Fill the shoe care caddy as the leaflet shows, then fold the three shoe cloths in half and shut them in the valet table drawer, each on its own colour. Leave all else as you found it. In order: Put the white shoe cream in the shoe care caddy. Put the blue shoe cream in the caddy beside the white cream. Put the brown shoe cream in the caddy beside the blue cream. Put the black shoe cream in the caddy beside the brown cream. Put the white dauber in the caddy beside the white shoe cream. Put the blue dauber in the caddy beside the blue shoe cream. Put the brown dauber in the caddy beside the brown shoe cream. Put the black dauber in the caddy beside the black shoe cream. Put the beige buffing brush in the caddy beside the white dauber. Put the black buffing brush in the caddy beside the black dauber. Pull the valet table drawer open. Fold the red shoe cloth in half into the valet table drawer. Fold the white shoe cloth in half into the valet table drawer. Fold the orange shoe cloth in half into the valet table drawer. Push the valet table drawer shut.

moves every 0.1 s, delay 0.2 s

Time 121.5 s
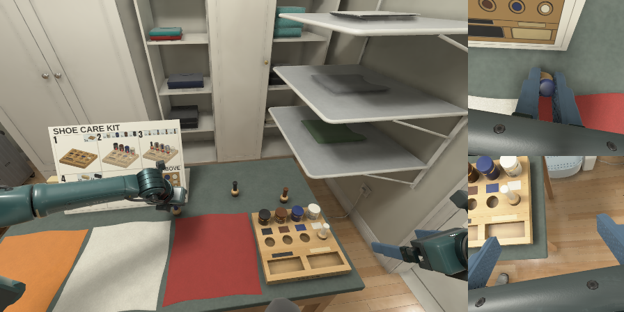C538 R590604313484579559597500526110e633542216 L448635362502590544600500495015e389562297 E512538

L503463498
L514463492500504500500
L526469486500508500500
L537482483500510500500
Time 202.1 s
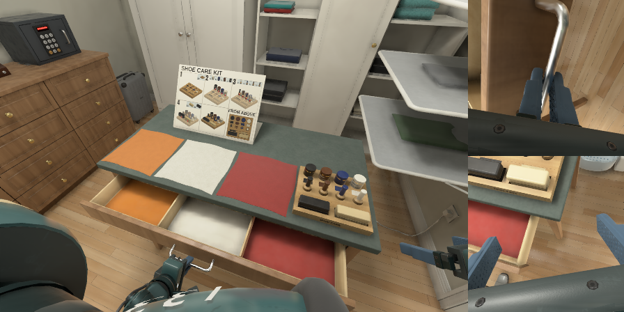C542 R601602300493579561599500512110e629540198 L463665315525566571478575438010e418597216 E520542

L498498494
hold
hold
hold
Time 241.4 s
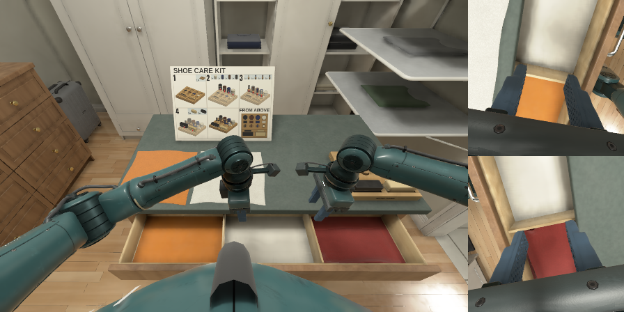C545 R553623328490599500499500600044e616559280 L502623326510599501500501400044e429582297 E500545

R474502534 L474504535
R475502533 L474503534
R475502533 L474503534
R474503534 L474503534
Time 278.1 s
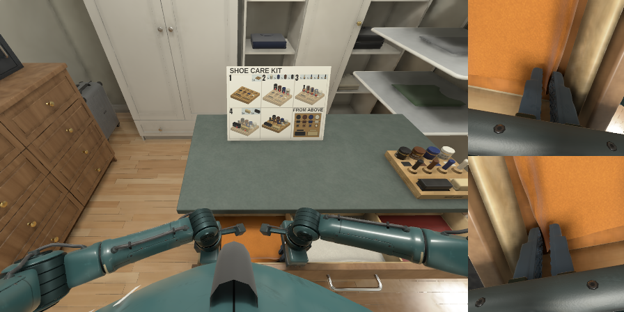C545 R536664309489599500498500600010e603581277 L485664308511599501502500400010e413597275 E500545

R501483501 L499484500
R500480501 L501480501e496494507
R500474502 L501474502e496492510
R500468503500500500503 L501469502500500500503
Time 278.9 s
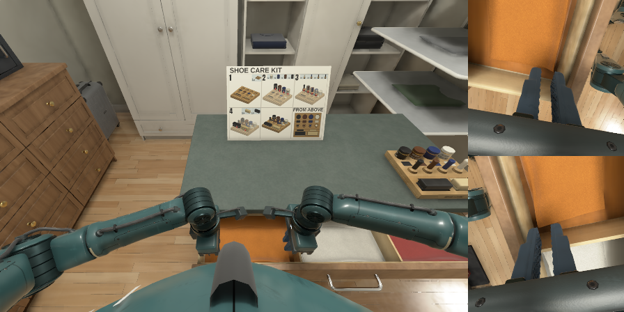C545 R536643311489599501498499600017e608574279 L485643309511599501502501400018e410591280 E500545

R500474503 L499474503
R499476503500500500508 L500478503499500500508
R499482502 L501483502
R499487501 L501487502
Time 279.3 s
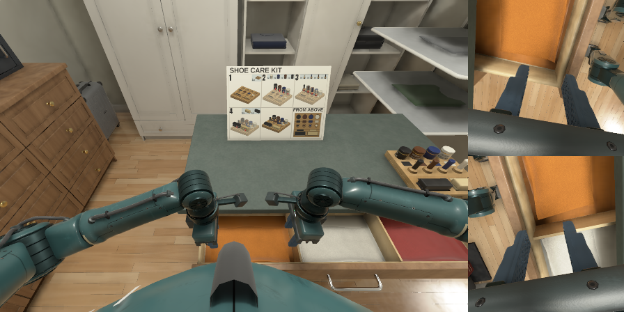C545 R536631312489599500498500600043e610569281 L485631310510599501502501400043e410588284 E500545

R500494500 L500494501
hold
hold
R507502497503500499500 L500500500
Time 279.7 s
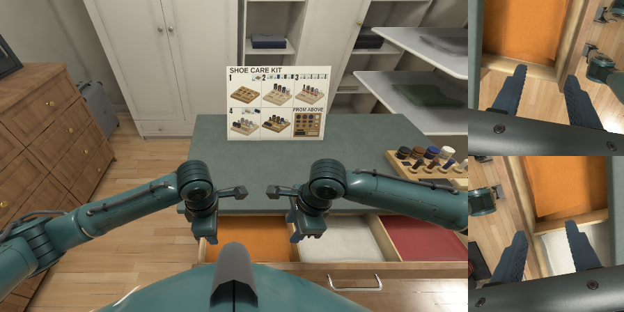C545 R536626312489599500498500600044e610567282 L485627311511599500502500400044e410586286 E500545

R516505492506500499503
R525507487509501499500
R532508484513501499494
R536509482514501499500
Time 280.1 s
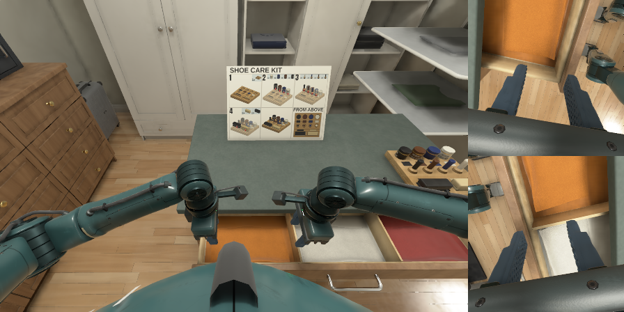C545 R540627310490599506498493600047e613566278 L485627311510599500502500400044e410586286 E500545

R537509481515501498495
R537509480515501498500
R536510479515501498500
R533513480515501498500
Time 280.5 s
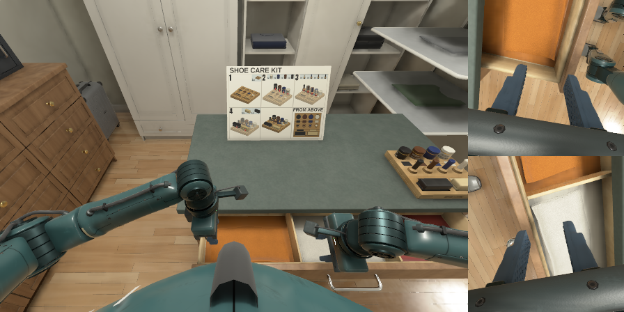C545 R556631302493596528500472596039e625559261 L485627311511599500502500400044e410586286 E500545

R528516482515500499497
R525519483514500499500
R522521483513501498500
R520524484513501498500
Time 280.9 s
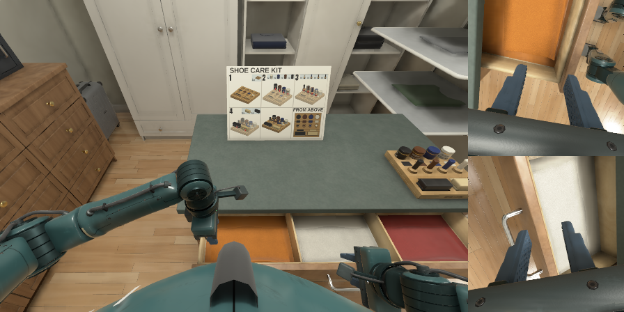C545 R570637293495587549500451587036e631549245 L485627311511599500502500400044e410586286 E500545

R518525485513500498497
R517525485513500498507
R516523486513501499500
R512518489510501500500
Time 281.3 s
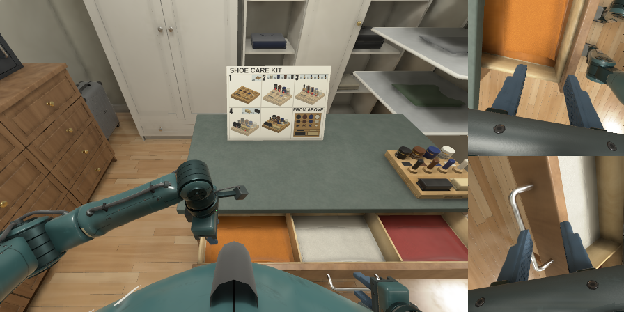C545 R579648286498576564499436576033e631551241 L485627311510599500502500400044e410586286 E500545

R508513492507500499500
R504506497e498507503
R502502499501500500503
hold
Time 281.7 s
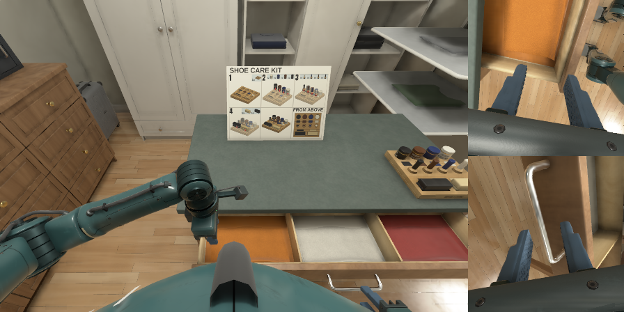C545 R583655281499567574499426567033e630558240 L485627311510599500502500400044e410586286 E500545

R500500500500500500496
R500501500
R500505504
R500509508
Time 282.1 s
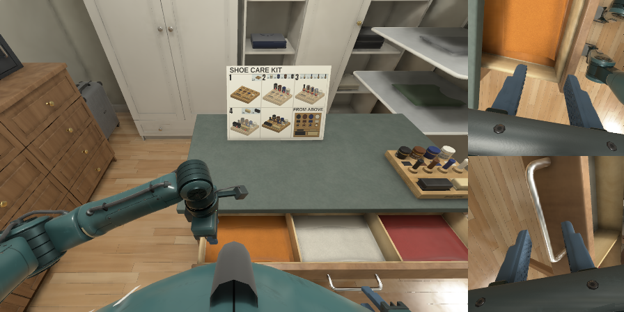C545 R583655282499567575499425567032e629558241 L485627311510599500502500400044e410586286 E500545

R500512510
R500512511
R500511511
R501510510
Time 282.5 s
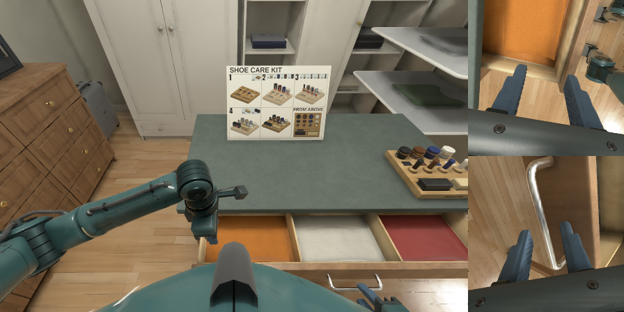C545 R583659285499567575499425567032e628561242 L485627311510599500502500400044e410586286 E500545

R500509509
R500507507
R501503504
R500501502
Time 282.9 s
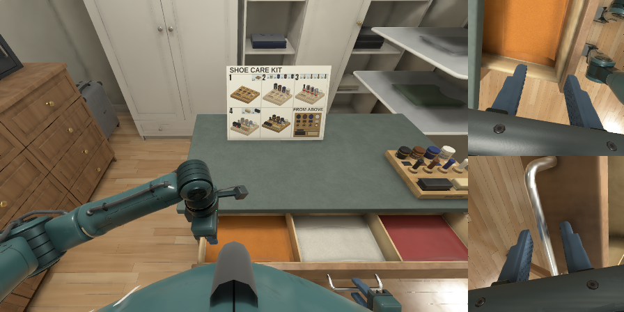C545 R583663289499567575499425567032e627565243 L485627311510599500502500400044e410586286 E500545

hold
hold
R500500500500500500492
hold
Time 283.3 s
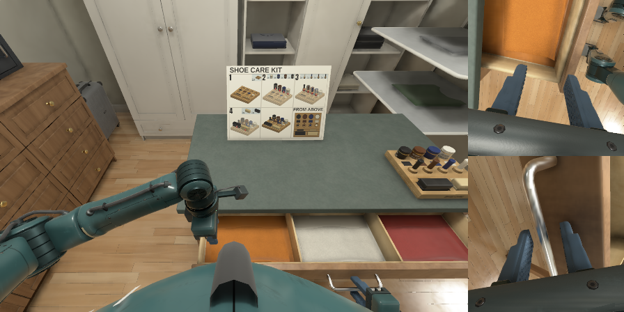C545 R584664290499567575499425567032e627566244 L485627311510599500502500400044e410586286 E500545

R500500500500500500492
R500500500500500500492
R500500500500500500492
R500500499500500500493
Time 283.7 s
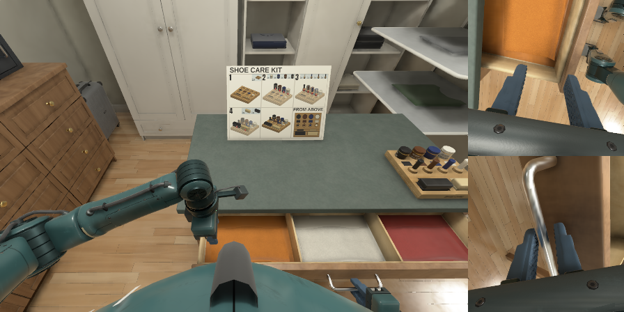C545 R584664290499567575499425567016e627566244 L485627311510599500502500400044e410586286 E500545

R500500499500500500495
R500499500
hold
R500499500500500500496
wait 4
R500498500
hold
hold
R500498509
R500498517
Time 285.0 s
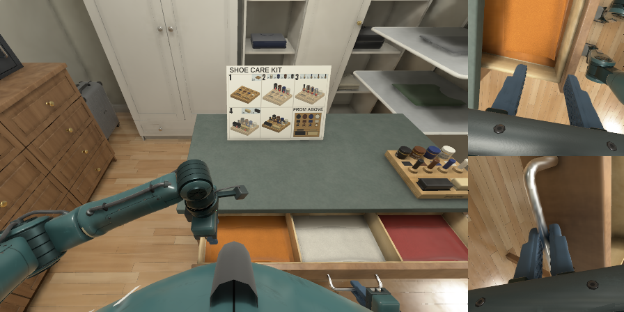C545 R583664290499567574499426567009e626566243 L485627311510599500502500400044e410586286 E500545

R500498524
R499498526
R499498528
R499498528
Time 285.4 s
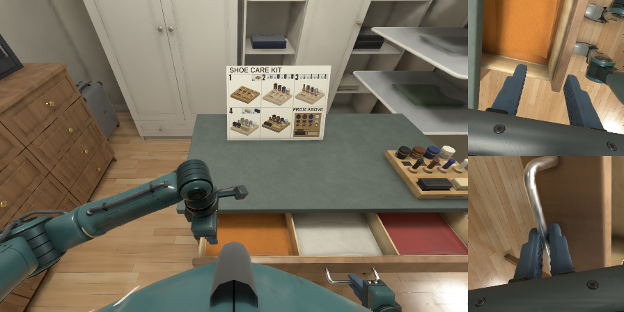C545 R583664295499567574499426567009e626566245 L485627311510599500502500400044e410586286 E500545

R499498528
R499498528
R499499527
R500499526e496503512
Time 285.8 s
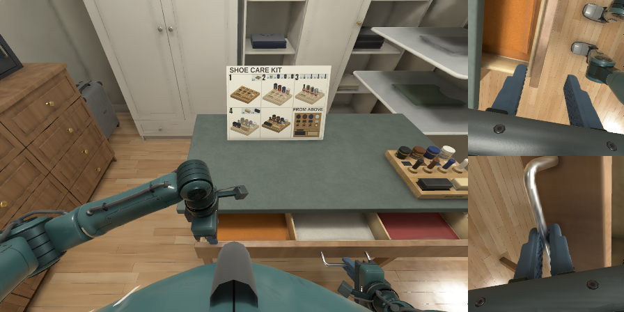C545 R583664307499567574499426567009e625567248 L485627311510599500502500400044e410586286 E500545

R500499526
R500499526
R500499525
R499500525
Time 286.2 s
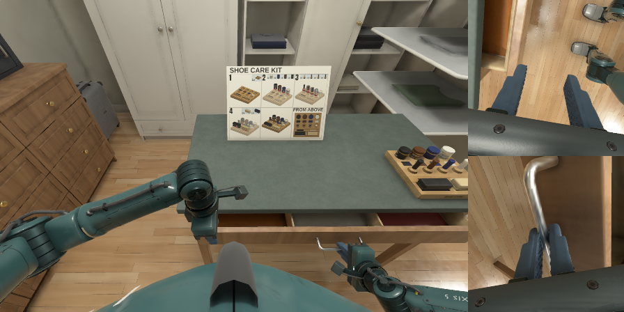C545 R583664318499567574499426567009e624569253 L485627311510599500502500400044e410586286 E500545

R500499522
R500499518
R500499511
hold
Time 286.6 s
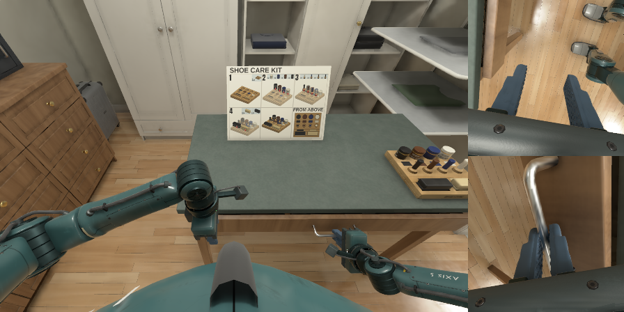C545 R583664329499567574499426567009e622570257 L485627311510599500502500400044e410586286 E500545

hold
R500499504
R500499507
R500499508
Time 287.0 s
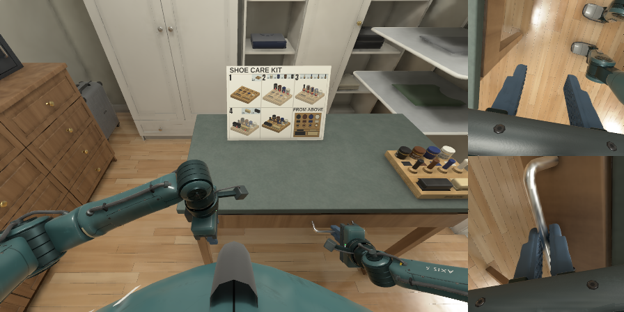C545 R583664331499567574499426567009e621571258 L485627311510599500502500400044e410586286 E500545

R500498507
R499498507
R499498507
R499498505
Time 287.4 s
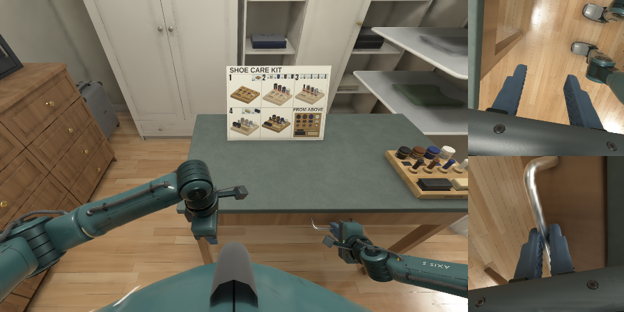C545 R583664334499567574499426567009e621571259 L485627311510599500502500400044e410586286 E500545

hold
hold
R499498503501500500508 L500499499500500500504
R499498501501500500522 L500498498500500500508
L500498498
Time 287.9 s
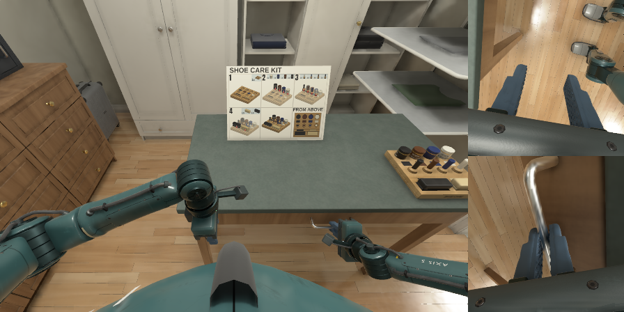C545 R583664335499567574499426567009e620571260 L485627311510599500502500400044e410586286 E500545

R500501497 L500498498500500500503
L500498498
L500498498500500500504
L500498498
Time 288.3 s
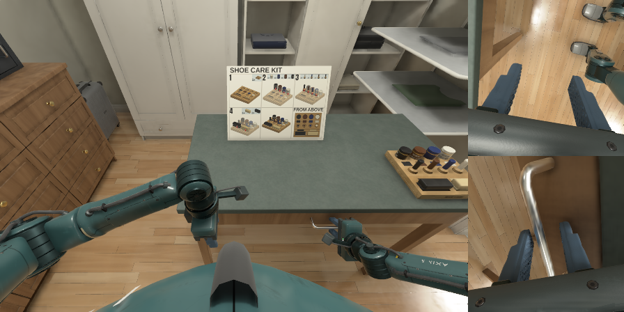C545 R583664335499567575499425567031e620571260 L485626310510599500502500400055e410586286 E500545

R500500498 L501497497500500500504
R500495494 L501497497
R500490488 L501498498500500500503
R500486484 L500498498
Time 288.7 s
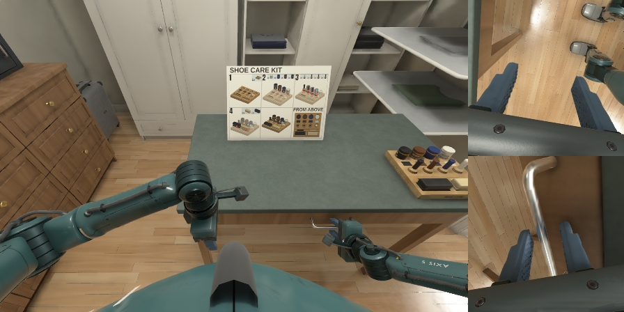C545 R583664335499567575499425567031e621571259 L485625309510599500502500400063e410586286 E500545

R501485483500500500508 L500498497500500500504
R501486483 L499498497
R501487483500500500515 L500498498500500500504
R501487483 L500497498
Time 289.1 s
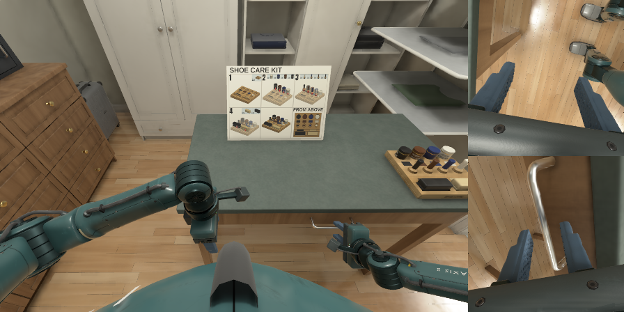C545 R583658328499567574499426567037e624567256 L486624308510599500502500400070e410586286 E500545

R501488482500500500517 L500497497500500500503
R500488482 L500498497
R500488482500500500517 L500499498500500500504
R500489482 L500498498
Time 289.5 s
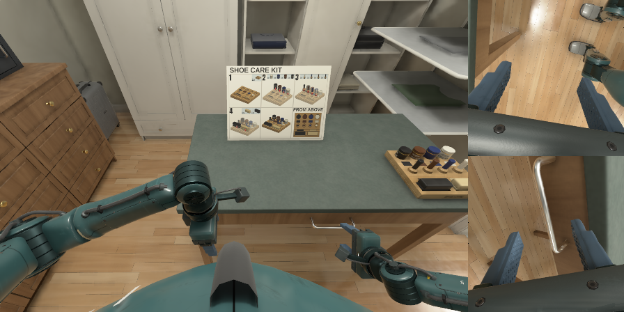C545 R584652321499567574499426567061e627561251 L485623307510599501502500400077e410586286 E500545

R500489482500500500517 L500498497500500500504
R500488481 L501498497
R500489482500500500517 L501499497500500500503
R500489482 L500498497
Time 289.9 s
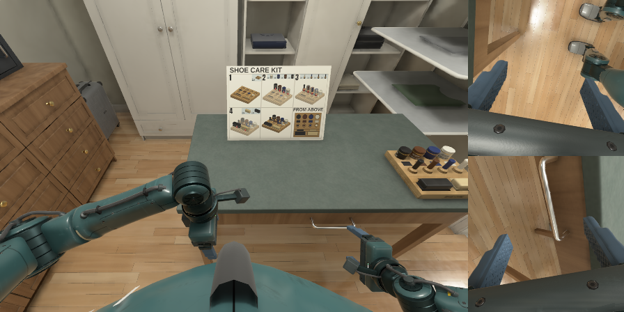C545 R584647313499567574499426567086e630556247 L485622306511599501502500400085e410586286 E500545

R500489482500500500510 L500498497500500500504
R500491487 L500498498
R500494491 L500498498500500500504
R500497495 L500498498
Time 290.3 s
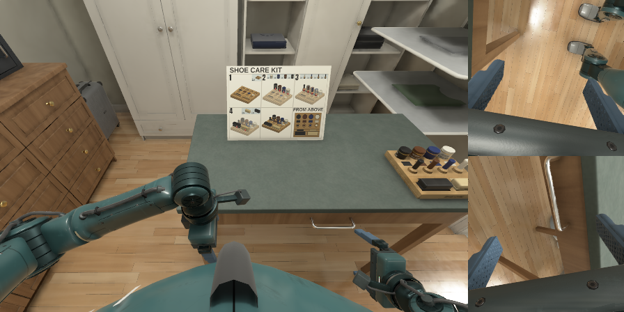C545 R584642304499567574498426567110e631550243 L486621305511599501502500400092e410586286 E500545

L500498497500500500503
L500498497
L500499498500500500504e498494503
L500499498
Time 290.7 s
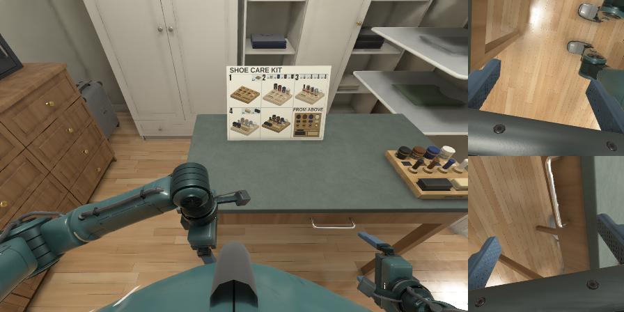C545 R584640302499567574499426567110e632549242 L486620304511599501502501400099e410586286 E500545

L500498498500500500504
L500498497
L500498497500500500503
L501498497e499497503
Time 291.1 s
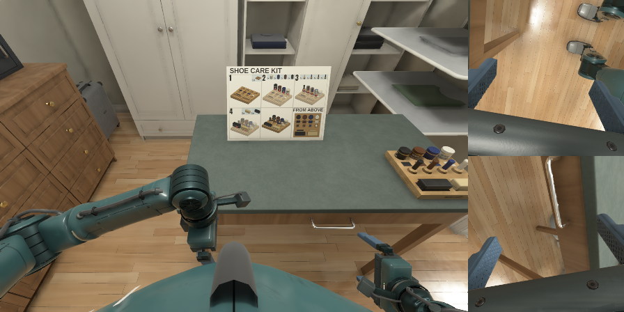C545 R584641302499567574499426567110e632549243 L486620303510599501502501400107e409585287 E500545

L501498498e499495505
L500498499e499496503
hold
hold
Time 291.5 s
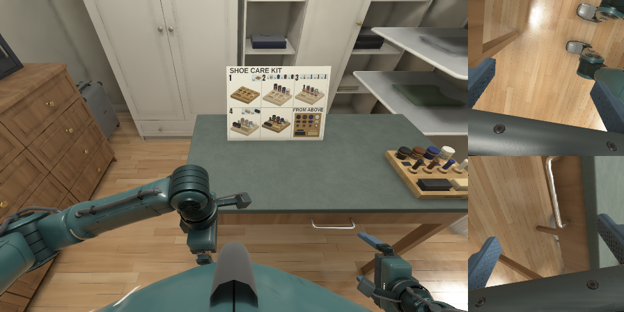C545 R584641302499567574499426567110e632549243 L486619301511599501502501400110e409584288 E500545

hold
hold
hold
R500501500
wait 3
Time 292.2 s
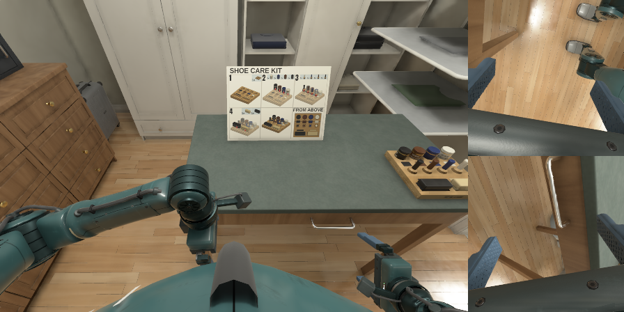C545 R584641302499567574499426567110e632549243 L486619301510599501502501400110e409584288 E500545

hold
hold
hold
hold
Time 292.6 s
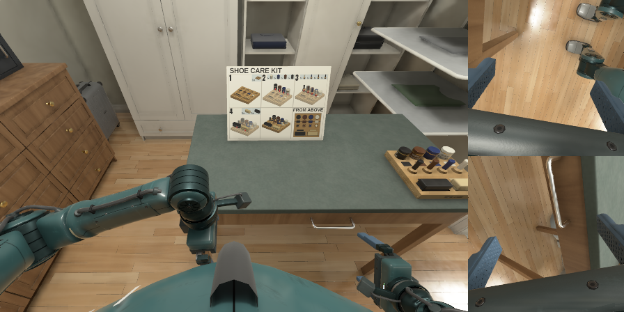C545 R584641302499567574499426567110e632549243 L486619301510599501502501400110e409584288 E500545

hold
hold
hold
hold
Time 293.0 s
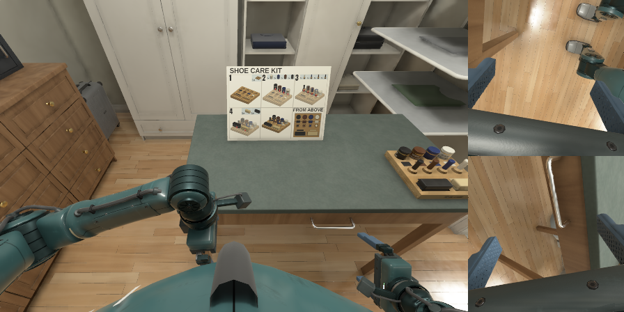C545 R584641302499567574499426567110e632549243 L486619301510599501502501400110e409584288 E500545

done
